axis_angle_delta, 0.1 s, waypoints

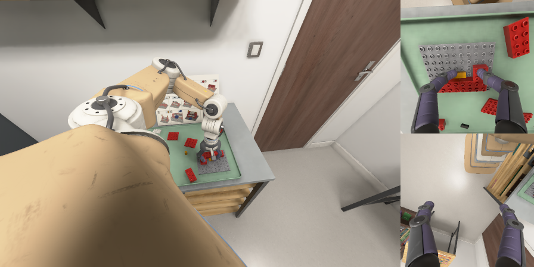R 283 -201 419, 0 0 -100, 0 100 0, 126, tips 0 -74 146, 0 74 147. L 295 358 44, 0 0 -100, -91 42 0, 38, tips 0 27 145, 0 -28 146. Base. Head 58 46. Camera 60 69 612, 37 59 -72, 84 -54 0

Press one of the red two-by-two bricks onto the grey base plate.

right position: -0.1 0.0 0.1; rotation: 0.20 -0.98 0.02 0.1
left position: -0.1 0.1 1.9; rotation: -0.52 -0.85 0.03 0.6; gripper: 4.0; thumb: 0.0 0.1 0.1; index: 0.0 -0.1 0.0
base: 0.0 0.0 0.0
